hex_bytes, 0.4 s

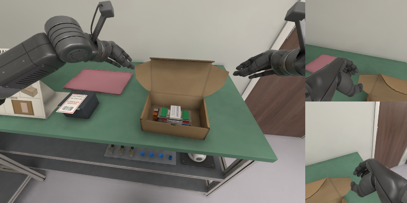R 288 224 379, -49 73 48, 69 -2 73, 23, tips 16 31 122, 21 68 124, 4 71 125, -12 73 122, -28 75 109. L -93 215 442, 60 75 29, 37 6 -93, 35, tips 15 -22 124, 21 -71 125, 4 -72 125, -12 -72 122, -27 -74 109. Base. Head 9 34. Camera 446, -2 69 73, 100 3 0

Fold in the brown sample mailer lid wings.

8158227F97EA84D85AA287F879281A80083680D80080F8068008008008008008007BA78C8237E4877767A23800800800800800800800800800800800800800800800800800800800800
